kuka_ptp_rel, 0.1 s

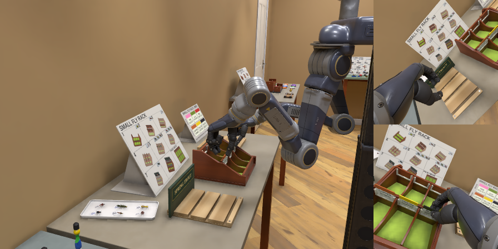R joints 41 -16 -59 108 -12 -48 18, 436 -21 109, 20 28 -94, 98 -1 21, 0, tips 15 41 124, 24 54 125, 8 53 125, -10 43 56, -22 42 51. L joints 46 21 5 113 34 -112 -46, 376 394 220, 0 0 -100, -97 24 0, 24, tips 15 -27 124, 23 -66 126, 7 -66 125, -10 -40 66, -22 -39 59. Torso joints 722. Base. Camera 112 1344 576, 37 -89 -26, -93 -38 0

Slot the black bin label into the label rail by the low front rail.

R: PTP_REL {A1 0.19, A2 0.29, A3 -0.32, A4 0.01, A5 0.08, A6 -0.42, A7 0.28}
R: SET_thumb({thumb_x 1.0, thumb_y -6.6, thumb_z 2.0})
R: SET_index({index_x 0.9, index_y 3.5, index_z 1.0})
R: SET_middle({middle_x 0.9, middle_y 3.9, middle_z 1.4})
L: GRIP(24.2)
